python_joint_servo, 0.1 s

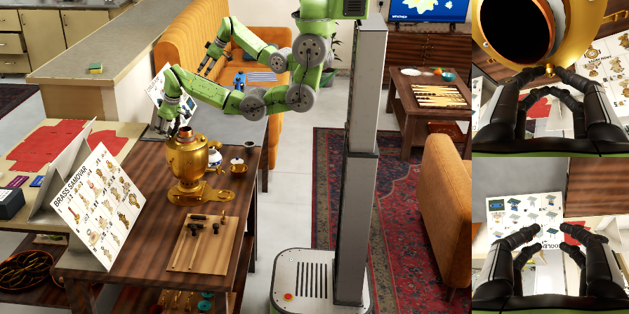R joints 30 -9 75 51 160 107 32, 608 -421 351, 52 -3 -85, 5 100 0, 30, tips 18 -23 147, 18 23 147, -18 23 147, -18 -23 146. L joints -8 9 52 51 42 -117 -62, 650 106 274, 25 -9 -96, 34 94 0, 12, tips 19 13 146, 18 -15 147, -18 -6 143, -18 5 143. Torso joints 837. Base. Camera 106 1730 1111, 14 -86 -49, -99 -15 -2
right.servo_j([0.527, -0.156, 1.314, 0.896, 2.797, 1.869, 0.556])
right.gripper.move(0.030)
right.move_thumb(0.018, -0.023, 0.147)
right.move_index(0.018, 0.023, 0.147)
right.move_middle(-0.018, 0.023, 0.147)
right.move_ring(-0.018, -0.023, 0.146)
left.servo_j([-0.142, 0.150, 0.904, 0.897, 0.736, -2.046, -1.074])
left.gripper.move(0.012)
left.move_thumb(0.019, 0.013, 0.146)
left.move_index(0.018, -0.015, 0.147)
left.move_middle(-0.018, -0.006, 0.143)
left.move_ring(-0.018, 0.005, 0.143)
torso.move(0.837)
base.move(0.000, 0.000, 0.000)

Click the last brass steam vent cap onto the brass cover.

right.servo_j([0.526, -0.154, 1.313, 0.895, 2.796, 1.868, 0.557])
right.gripper.move(0.029)
right.move_thumb(0.018, -0.022, 0.147)
right.move_middle(-0.018, 0.024, 0.147)
left.servo_j([-0.140, 0.151, 0.893, 0.897, 0.732, -2.030, -1.084])
left.gripper.move(0.001)
left.move_thumb(0.019, -0.003, 0.140)
left.move_index(0.018, 0.009, 0.137)
left.move_middle(-0.018, 0.008, 0.137)
left.move_ring(-0.018, -0.008, 0.137)
